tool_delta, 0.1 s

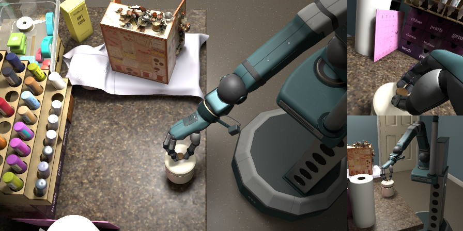R 13 1033 392, -10 89 -44, -98 -16 -9, 14, tips 16 33 124, 21 61 125, 4 62 125. Camera 1157, -1 90 45, 100 1 0

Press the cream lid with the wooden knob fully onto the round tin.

R500500500500500500486t500506499i499497499m501497499
